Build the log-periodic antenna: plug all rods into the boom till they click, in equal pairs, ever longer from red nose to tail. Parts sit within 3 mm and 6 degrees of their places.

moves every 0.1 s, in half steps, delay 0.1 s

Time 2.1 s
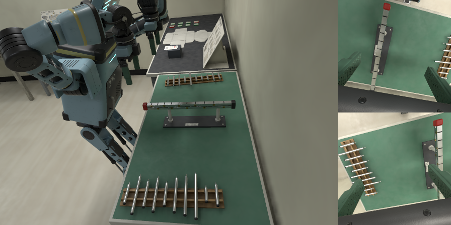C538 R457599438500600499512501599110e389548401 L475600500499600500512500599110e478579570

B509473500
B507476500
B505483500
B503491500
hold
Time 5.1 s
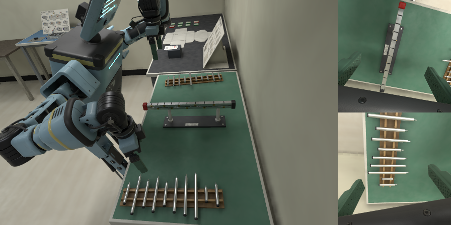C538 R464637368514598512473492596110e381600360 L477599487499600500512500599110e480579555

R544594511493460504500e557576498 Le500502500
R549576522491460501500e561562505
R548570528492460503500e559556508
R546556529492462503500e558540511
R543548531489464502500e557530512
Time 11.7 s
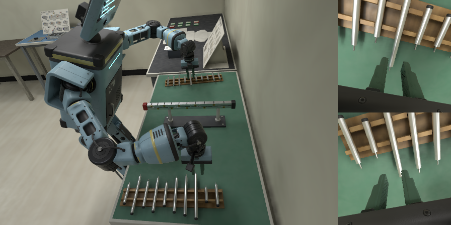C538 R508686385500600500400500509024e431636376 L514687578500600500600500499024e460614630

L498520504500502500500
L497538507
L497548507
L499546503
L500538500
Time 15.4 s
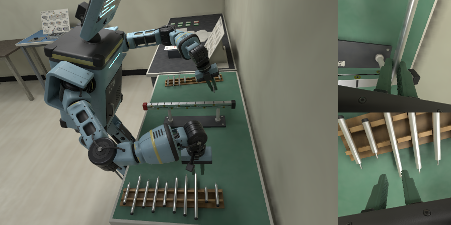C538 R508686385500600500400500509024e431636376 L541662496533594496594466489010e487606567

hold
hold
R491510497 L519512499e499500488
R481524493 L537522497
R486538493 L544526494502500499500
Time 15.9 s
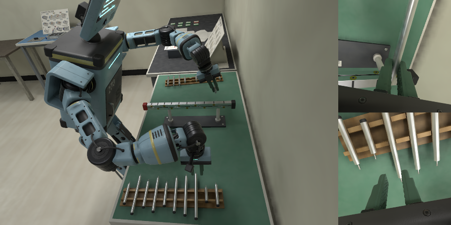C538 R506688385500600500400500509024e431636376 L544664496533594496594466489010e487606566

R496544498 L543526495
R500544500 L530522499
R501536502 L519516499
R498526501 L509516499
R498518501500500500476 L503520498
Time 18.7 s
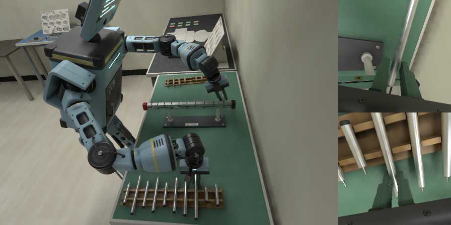C538 R505700384500600500400500509010e429641377 L552675489534594496593466489025e486614551

R500492500 L497492499
R500476500 L491474501
R504458509499500498500 L478462517e508470540
R509446528e511478498 L463462545499500503500e510466575
R516444545499500498500 L452478569499498506500e507476596
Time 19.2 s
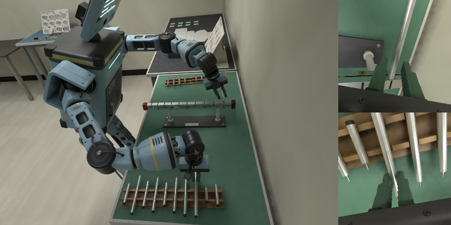C538 R505695385501600500400501509010e429639376 L550670491534594496593466489024e486610555

R523450559499500496500 L450500580500498507500
R526462567501500494500 L449518585502498511500
R529464567500500493500 L449524585501498512500
R529464567499502491500 L449528585501498512500
R527466569498502494500 L450532587502496511500e481506583
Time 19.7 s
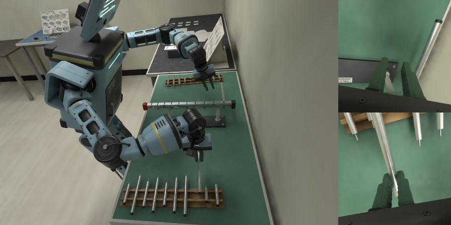C538 R512682401505600500401505509010e436637380 L536669512528596497595472490024e486608582

R528468570500500493500 L452532586502496511500
R528470570500500493500 L454530585501498512500
R528470570499500491500 L452530586501498512500
R529470572499500491500 L452530586501496512500
R529472572500502493500 L454532585501496512500
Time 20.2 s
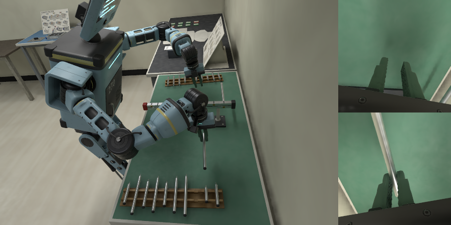C538 R520674421513599499401513510010e446636388 L523677535519598499598481493024e479611605

R531474571500502493500 L454530585501498512500e457502568
R531476571499500491500 L454528585502498511500
R529476572499500491500 L454526585502498511500
R528478573499502491500 L452526586501496512500
R529480575499502491500 L452524586501496512500
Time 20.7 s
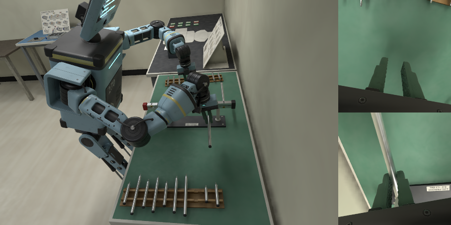C538 R528667441520598498403520511010e456634400 L509685559509600500600491495024e466613624

R531484574 L452522586501498509500
R531486574499500496500 L452518586500498507500
R527490564499500496500 L458512574500498507500
R517494546 L468506553
R510498525 L482502531
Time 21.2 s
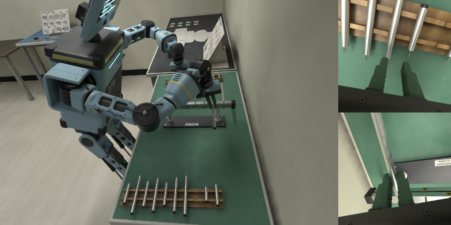C538 R536662461525597497404525511010e465631416 L496690582500600500600500498024e448614639

R506500508
hold
R500500500
hold
hold
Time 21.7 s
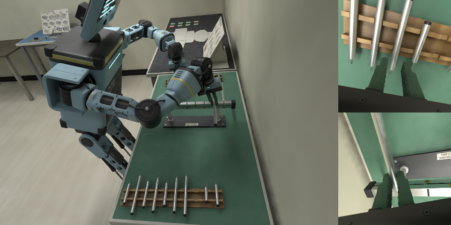C538 R538662464526597497404526511010e466630419 L494691586500600500600500498024e444614641

R521512495 L500514500
R540522492 L500528500
R548526492 L500534500
R548524492 L500532500e508502494
R533528492 L500528500
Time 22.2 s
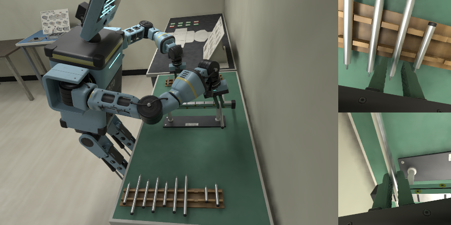C538 R546667462525597497404525511010e467629424 L494697586500600500600500498024e445616640

R519530497 L500518500500500500476
R509538499 L498510501500500500500
R504538499
R503532501 L500500500
R502522506
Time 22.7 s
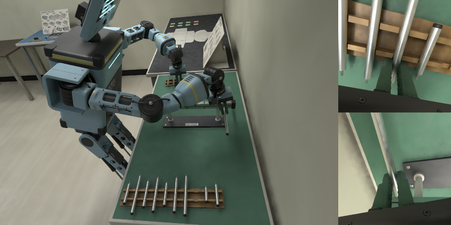C538 R550676461525597497404526511010e468631428 L494700586500600500600500498010e446616640

R501512509
R501506509
R501500512
R502500513
R502500513
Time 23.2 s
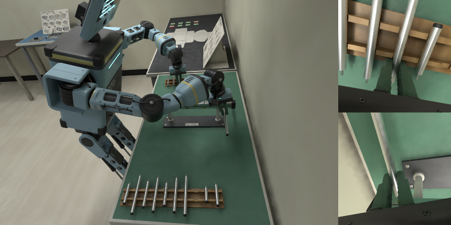C538 R550679464526597497404526511010e468632431 L494700586500600500600500498010e446616640

R502500518
R505500521
R503500515
R501500509
hold
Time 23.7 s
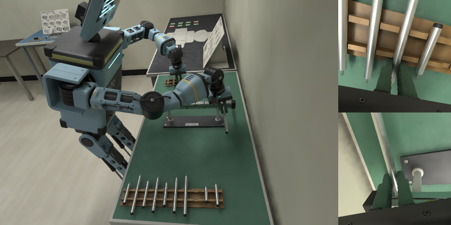C538 R550679467525597497404526511010e468631434 L494700586500600500600500498010e447616640

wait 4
L501500502
hold
hold
R501500502
R501500497
L501500502
R501500497
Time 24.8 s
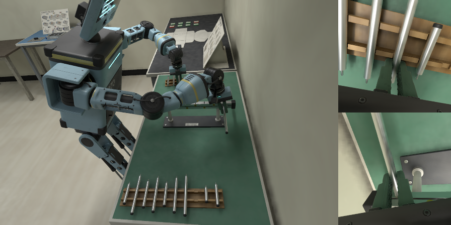C538 R550679467525597497404526511010e468631434 L494700586500600500600500498010e446616640

L500500500
hold
R501500497499500498514
hold
R501500497
hold
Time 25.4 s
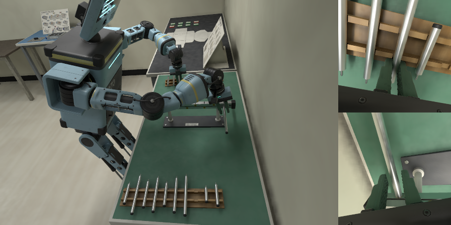C538 R550679467526596496404526511024e468632433 L494700586500600500600500498010e446616640

R500498500 L500496500
R496484501 L500476500
R490468500e502486482 L500456493500498500500
R479456487 L506444455500484500500
R469454473501500502500 L513444416500468500500
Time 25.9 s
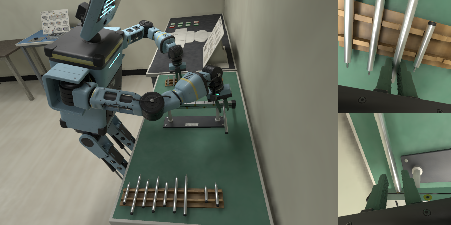C538 R549674467526596496404527511024e468630431 L494693585500600500600500501010e446615640

R462474451502500503500 L516452402500448500500
R458498434501500504500 L515462405498432501500e566488448
R453510428500500507500 L511468410498426501500
R455510429501498509500 L512468414498424501500
R455516429501498509500 L512472414498424501500
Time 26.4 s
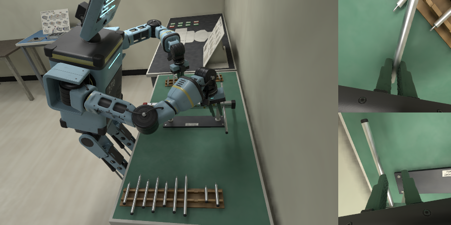C538 R538670451523597497403523511024e463632414 L498682559500600501584500555010e462612628

R455516429500500507500 L514474413498422501500e554492434
R456516428500500507500 L513474412498422501500e550488432
R455516429501498509500 L513474412499424498500e545490428
R455516429501498509500 L513474412497424499500e540492427
R455520429500500507500 L514476413498424501500e537492422
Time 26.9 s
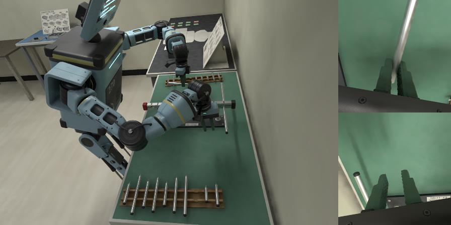C538 R525674431516599498402516510024e453637397 L502674535500600500525500597010e477610609

R457520430500500507500 L515478412498424501500e533492420
R457518430503498508500 L514478411497424499500
R456522431501498509500 L513480412499424498500
R457520430500500507500 L513480412500422500500
R457520430500500507500 L513482412498422501500
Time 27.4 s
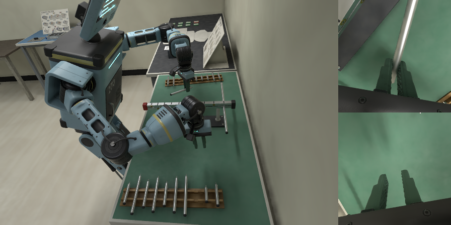C538 R513680412509600499401509509024e440638383 L506668510500600500454500589010e485608587

R456522431500498507500 L514484411497424499500e508488412
R456522431502498506500 L514484411499424498500e503486408
R457524430502500506500 L513486409500426500500e498492405
R458528432500500507500 L515494401498432501500e491498395
R462528437499500506500 L517498397497440499500
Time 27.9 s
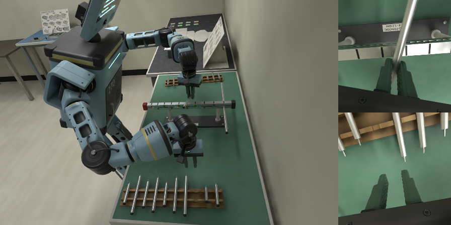C538 R501686392502600500400502509024e426637374 L510665485499600501407499536010e487606561

R471522450 L513502416499462498500
R480516467501500502500 L508508444499484498500
R491508487 L505506475
L503502493
hold
